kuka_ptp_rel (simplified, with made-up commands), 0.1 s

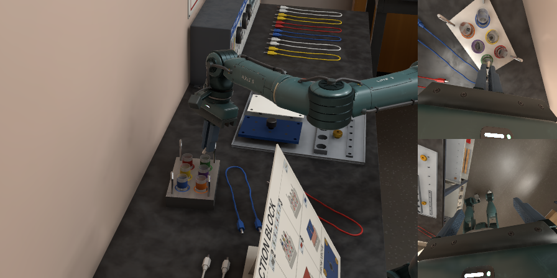R joints 106 40 -69 106 -68 116 -107, 382 -165 327, 0 0 -100, 0 -100 0, 110. L joints 96 97 -100 79 80 -86 91, 298 687 94, -5 17 -98, 95 31 1, 7. Torso joints 407. Base. Camera -882 1143 889, 79 -31 -52, -35 -94 2

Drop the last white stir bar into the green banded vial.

L: PTP_REL {A1 -0.37, A2 -0.15, A3 -0.38, A4 -0.12, A5 0.20, A6 0.70, A7 0.15}
L: GRIP(6.5)
